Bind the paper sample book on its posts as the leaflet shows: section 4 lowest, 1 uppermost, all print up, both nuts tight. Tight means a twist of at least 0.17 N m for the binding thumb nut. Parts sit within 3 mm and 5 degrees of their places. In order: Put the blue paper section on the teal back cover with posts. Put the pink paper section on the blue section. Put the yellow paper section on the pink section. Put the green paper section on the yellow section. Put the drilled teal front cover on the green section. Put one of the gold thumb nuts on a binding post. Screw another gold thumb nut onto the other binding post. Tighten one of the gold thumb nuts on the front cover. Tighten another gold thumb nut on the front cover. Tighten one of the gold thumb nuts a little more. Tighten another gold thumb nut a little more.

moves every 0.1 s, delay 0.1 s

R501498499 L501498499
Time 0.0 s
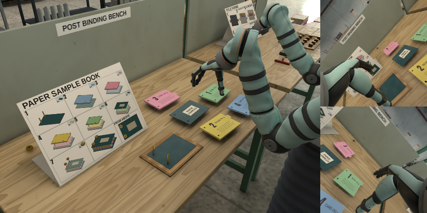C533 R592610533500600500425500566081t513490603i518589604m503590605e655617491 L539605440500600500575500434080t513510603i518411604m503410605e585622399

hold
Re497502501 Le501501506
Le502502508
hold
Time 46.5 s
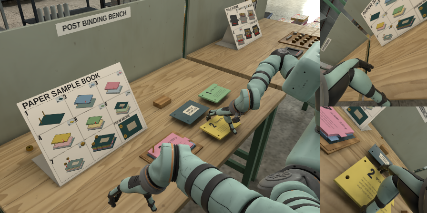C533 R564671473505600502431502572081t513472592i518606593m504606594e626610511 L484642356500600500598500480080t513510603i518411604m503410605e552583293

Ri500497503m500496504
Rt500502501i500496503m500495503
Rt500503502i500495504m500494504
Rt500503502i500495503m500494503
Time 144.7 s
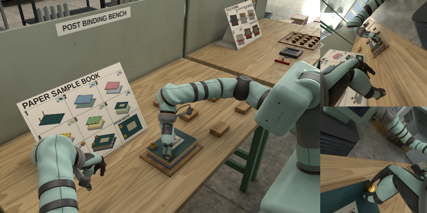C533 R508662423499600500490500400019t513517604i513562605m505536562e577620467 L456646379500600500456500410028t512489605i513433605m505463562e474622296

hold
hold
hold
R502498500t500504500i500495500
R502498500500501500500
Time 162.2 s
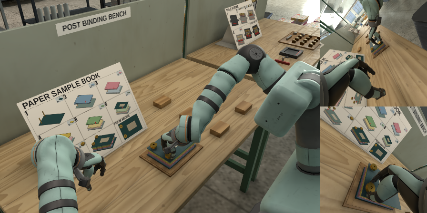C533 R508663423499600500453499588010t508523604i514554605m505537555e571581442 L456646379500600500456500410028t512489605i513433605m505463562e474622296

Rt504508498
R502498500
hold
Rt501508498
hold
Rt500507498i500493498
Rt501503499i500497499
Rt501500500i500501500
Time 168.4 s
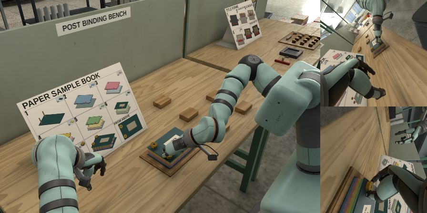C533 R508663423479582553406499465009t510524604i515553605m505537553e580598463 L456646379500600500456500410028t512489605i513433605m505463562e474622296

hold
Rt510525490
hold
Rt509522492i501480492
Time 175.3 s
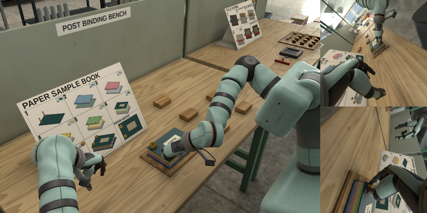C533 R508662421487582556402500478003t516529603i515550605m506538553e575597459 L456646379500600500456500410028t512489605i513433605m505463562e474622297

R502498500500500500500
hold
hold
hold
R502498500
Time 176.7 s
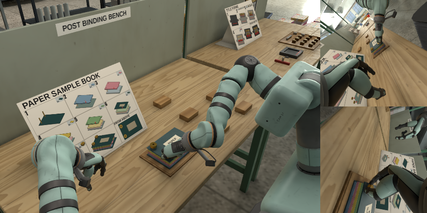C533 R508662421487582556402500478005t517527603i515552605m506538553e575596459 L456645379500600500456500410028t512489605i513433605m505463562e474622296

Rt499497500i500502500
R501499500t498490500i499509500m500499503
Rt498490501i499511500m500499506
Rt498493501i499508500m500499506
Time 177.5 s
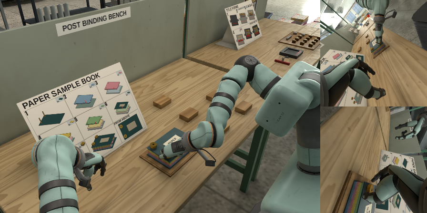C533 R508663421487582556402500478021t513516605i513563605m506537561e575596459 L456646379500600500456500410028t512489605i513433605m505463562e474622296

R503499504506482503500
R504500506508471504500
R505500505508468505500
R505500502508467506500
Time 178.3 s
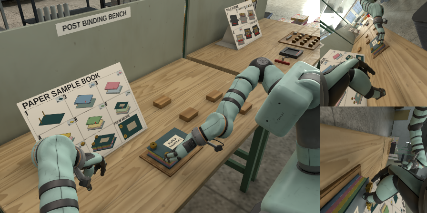C533 R509663423440567545440500420021t513516605i513563605m505537562e593604473 L456646379500600500456500410028t512489605i513433605m505463562e474622296

R501498499500504500500
hold
hold
hold
R501499501t499505500i499496500
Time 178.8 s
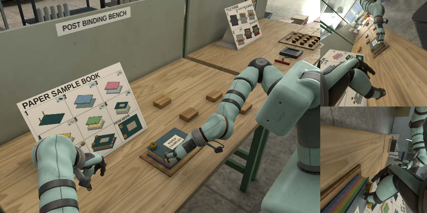C533 R509663422442567547437500422021t513516605i513563605m505537562e592604473 L456646379500600500456500410028t512489605i513433605m505463562e474622296

R500499501
Rt500505500i500496500
Rt500505500i500496500
Rt500505500i500496500
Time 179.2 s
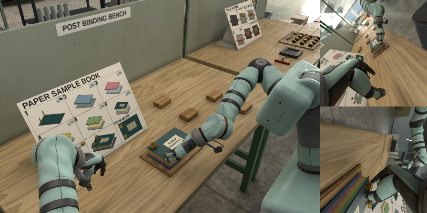C533 R508663423442567547437500422014t513521605i513559605m506537562e592605473 L456646379500600500456500410028t512489605i513433605m505463562e474622296

R501499499500501500500t500499500i500496500
R501499499500504500500i500496500
R501499499500507500500i500495500
R501499499500509500500t501509498i501494498
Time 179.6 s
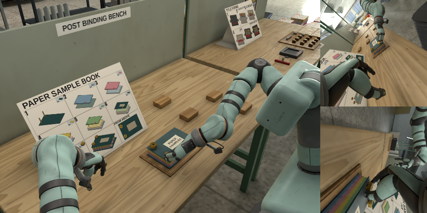C533 R508663423444567549434500425013t512521605i512556605m506537562e591605472 L456646379500600500456500410028t512489605i513433605m505463562e474622296

R501498499500509500500t502523493i503481493m500500498
R501498500t504534485i506471485m500500497
Rt505535483i506469483
Rt505535483i506469483m500500497
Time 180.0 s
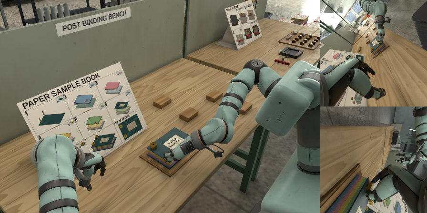C533 R508663423449567554427500432009t512523604i513553605m506537560e587605471 L456646379500600500456500410028t512489605i513433605m505463562e474622296

Rt506535483
R501498500500502500500m500500497
R501498499500507500500
R501498498500511501500
R501498498500511500500m500500498
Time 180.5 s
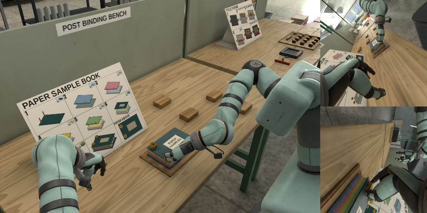C533 R508663423453567557423500437009t511523604i514553605m506537556e586605470 L456646379500600500456500410028t512489605i513433605m505463562e474622296

R501498499501509500500
R502498499501506500500
Ri505470484m500501498
R500499502
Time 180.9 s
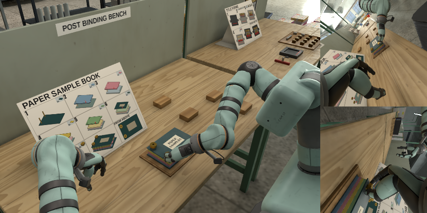C533 R509663422459567562416500445006t513526604i514553604m506537554e581605467 L456645379500600500456500410028t512489605i513433605m505463562e474622296

hold
R500498502500501501500
R499499503500506500500
R498499503500511500500
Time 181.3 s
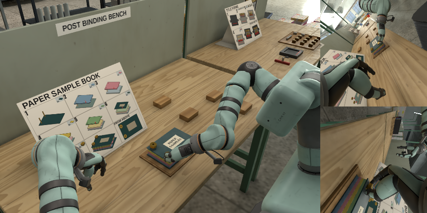C533 R509663422460567563415500447007t513526604i514553604m506538553e581605467 L456645379500600500456500410028t512489605i513433605m505463562e474622296

R498499503500512500500
R498499503500510500500
R499499504501506501500
hold
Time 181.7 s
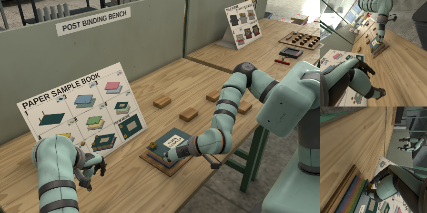C533 R508663422470567568408500460007t512525604i514552604m506538553e576605463 L456645379500600501456500410028t512489605i513433605m505463562e474622297

R500500504500501500500
hold
R501499501500500500500
hold
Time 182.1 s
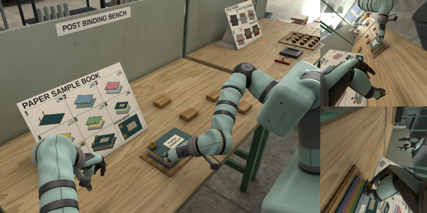C533 R508663422470567568408500460007t512526604i514552604m506538553e575605462 L456645379500600500456500410028t512489605i513433605m505463562e474622297

Rt507533483
hold
R501498500500500500500
hold
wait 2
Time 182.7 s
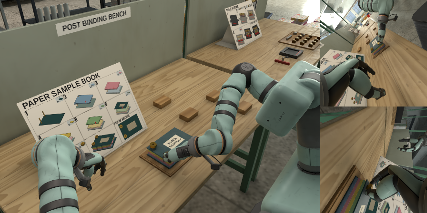C533 R508663421470567568408500460007t513525604i514551604m506538553e575605462 L456646379500600500456500410028t512489605i513433605m505463562e474622297

R501498500
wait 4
Rt503520493i502484494
Rt500502500i500498500
Rt500499500i500501500
Rt500499500i500501500
Rt500499499i500501499
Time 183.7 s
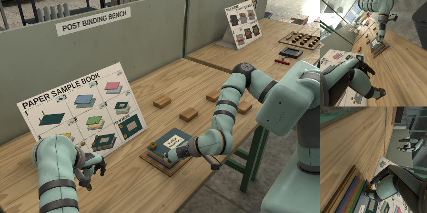C533 R508663421470567568408500460010t513523605i513553605m506538553e575605462 L456646379500600500456500410028t512489605i513433605m505463562e474622296

Rt500499499i500502500
R502499500t500492499i500509500m500499503
Rt500490500i500514501m500500505
Rt500493501i500510501m500500505
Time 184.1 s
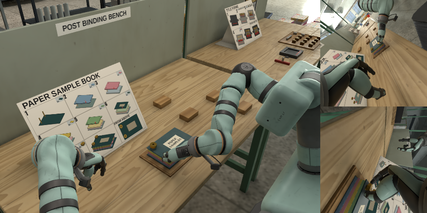C533 R508663421470567568408500460014t513520604i513557604m506537554e575605462 L456645379500600500456500410028t512489605i513433605m505463562e474622296

Rt500498501i500503501m500500505
Ri499498500m500499504
Ri499498500m500499504
R501494501498498499500
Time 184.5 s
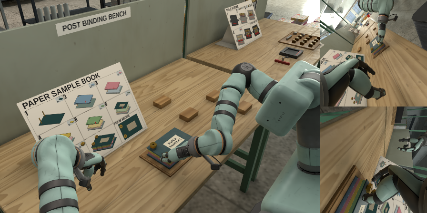C533 R508663421470567568408500460025t513514605i513565606m506537560e575605462 L456646379500600500456500410028t512489605i513433605m505463562e474622296

R500484505493493496500
R498480509488487491500
R493484512484481486500
R488489515483479484500
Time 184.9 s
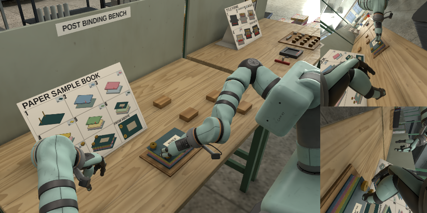C533 R508658423469575558413502451024t513514605i512564605m506536562e583602467 L456646379500600500456500410028t512489605i513433605m505463562e474622296

R483492517483478483500
R480494518483478483500
R480495518482479483500
R483499516483479484500
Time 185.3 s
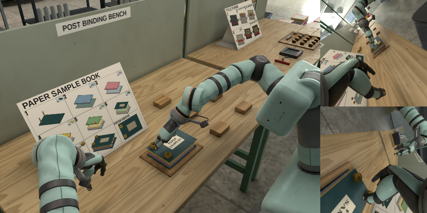C533 R502656428476592531432507427024t513514605i512564605m506536562e588602470 L456645379500600500456500410028t512489605i513433605m505463562e474622296

R487506511486480485500
R492510506490484488500e469530482
R497511502495490492500e478524485
R501509501498494496500
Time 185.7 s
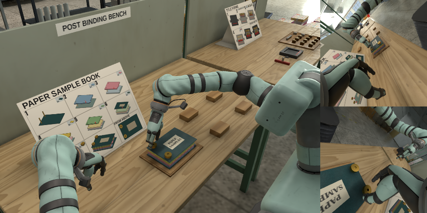C533 R495659434496600502461500408024t513514605i512564605m506536562e576616465 L456646379500600500456500410028t512489605i513433605m505463562e474622296

R502503500
hold
hold
hold
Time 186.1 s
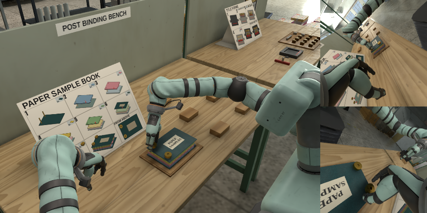C533 R495661434499600500466500406024t513514605i512564605m506536562e573619463 L456645379500600500456500410028t512489605i513433605m505463562e474622296

hold
R501499501t500505500i500494500
R501499502500501500500e497507498
Rt500506500i501494500e497508498
R502498501500502500500t499505500i500494500
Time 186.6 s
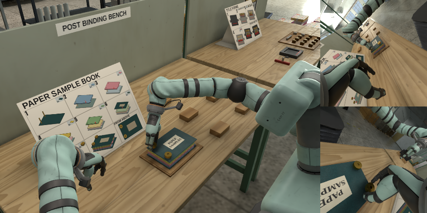C533 R494662435500600500465500406017t513518605i512559606m506536562e573620463 L456646379500600500456500410028t512489605i513433605m505463562e474622296

R502498500500504500500t500505500i500494500
R502499500500506500500t500506500i500494500
R502499500500511500500t500503499i500497499
R501499500500519500500t501507498i501493498m500500499
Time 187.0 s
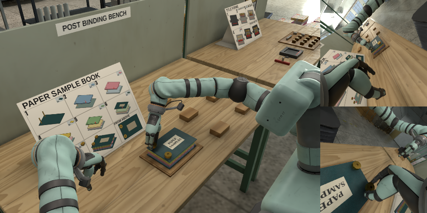C533 R495661435500600500458500409012t512522605i513556606m506536562e574620464 L456646379500600500456500410028t512489605i513433605m505463562e474622296

R501499501500533500500t502511497i502489497m500500497
R502498501500546500500t502512497i502489497
R502498500500551501500m500500497
R502498500500551501500t501510497m500500497
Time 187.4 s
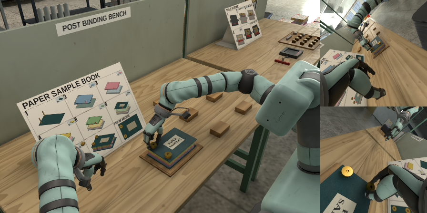C533 R494662435501600500415501447010t512523604i513555606m506536560e582614469 L456646379500600500456500410028t512489605i513433605m505463562e474622296

R502498500500551500500
R502499499500551500500m500500497
R502498500500551501500
R501498500501552501500
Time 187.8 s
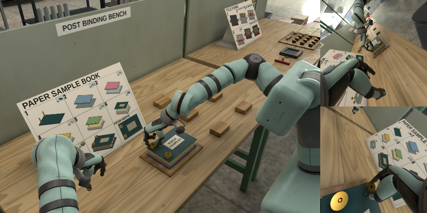C533 R495662435501600499402501521010t512523604i513555606m506536556e582597465 L456646379500600500456500410028t512489605i513433605m505463562e474622296

R501498500501552500500t503509498m500500498
R502498500501552500500
R502498500502552499500e468487449
R502498500502552499500m500501498
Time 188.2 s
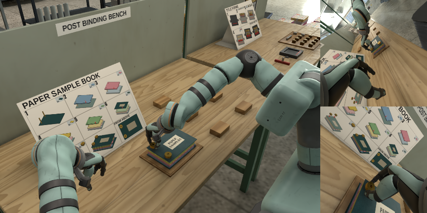C533 R495662435499600498439501579010t513523604i513555606m506536554e571588449 L456646379500600500456500410028t512489605i513433605m505463562e474622296

R501498500501552500500
R501498500501548500500
R501498499501529499500
R501498499500510499500
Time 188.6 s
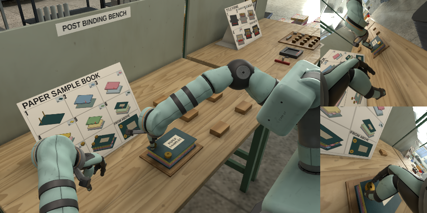C533 R495662435499600500516500599011t513522604i513554605m506537553e559588429 L456646379500600500456500410028t512489605i513433605m505463562e474622296

R502498499500502500500
hold
hold
Rt501508498i501492498
R502498500500498500500t500503499i500497499
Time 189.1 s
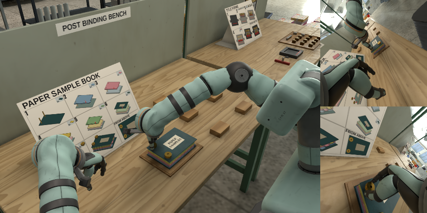C533 R495662435500600500520500598011t513522604i513554605m506537553e558589427 L456646379500600500456500410028t512489605i513433605m505463562e474622296

R502498500500492500500t500499500i500501500
R501498500500483500500t500498500i500501500
R501498500500468500500t500498500i500501500
R502499501500454500500t500497500i500502500
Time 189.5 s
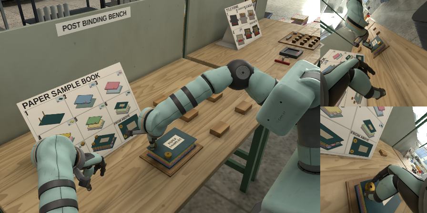C533 R494662435500600500506500600013t513521604i513556606m506537553e560587430 L456646379500600500456500410028t512489605i513433605m505463562e474622296

R502499500499447500500t500496500i500505500m500500502
R502499500499446500500t500497500m500499505
R501499500500446500500m500500505
R501499500499446500500m499500505
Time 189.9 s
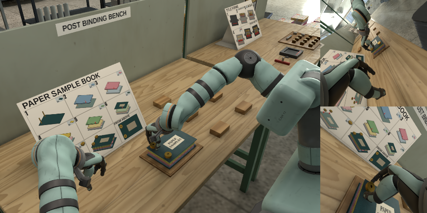C533 R495662435501600500435500576018t513518604i513560606m506537555e571587449 L456645379500600500456500410028t512489605i513433605m505463562e474622296

R502499501499447500500m499500505e527527538
R502499501499447501500
R501499501499446501500m500500502
R501498501499447500500m500500501
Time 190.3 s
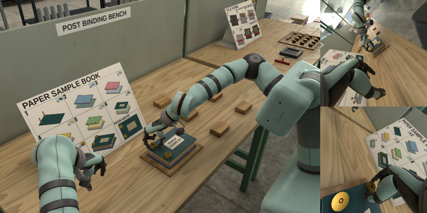C533 R495662435501600501401501514019t513517604i513562606m505537560e582598465 L456646379500600500456500410028t512489605i513433605m505463562e474622296

R501499501499447500500
R501499500498446500500m500500501
R501499499498446499500
R502499498498448499500e463528473
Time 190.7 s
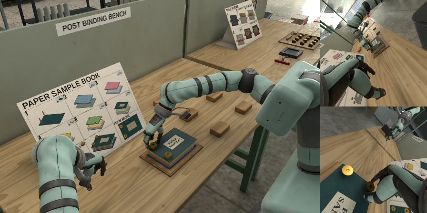C533 R494661435500600502429501430019t513517604i513562606m505536562e581616469 L456645379500600500456500410028t512489605i513433605m505463562e474622296

R502499498499462500500e470521474
R502500499499479500500
R503499499500491499500
Re494505493
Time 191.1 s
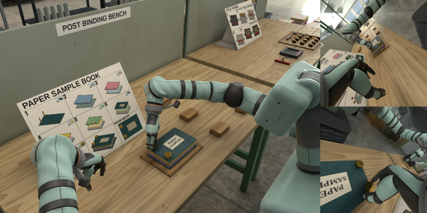C533 R494661435499600500479500402019t513517604i513562606m505536562e570624460 L456646379500600500456500410028t512489605i513433605m505463562e474622296

R502499500
hold
hold
hold
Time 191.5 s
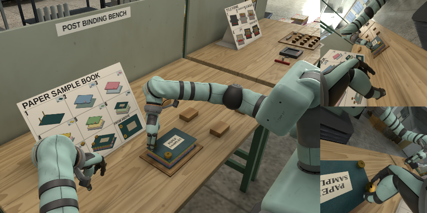C533 R494662435500600500481500402019t513517604i513562606m505536562e569625459 L456646379500600500456500410028t512489605i513433605m505463562e474622296

Rt500502500i500496499
R502499499500501500500t500505500i500494499
R502499499500503500500e499508499
R502499500500506500500t499504500i499496500e502509502
R501498500500512500500t500499500
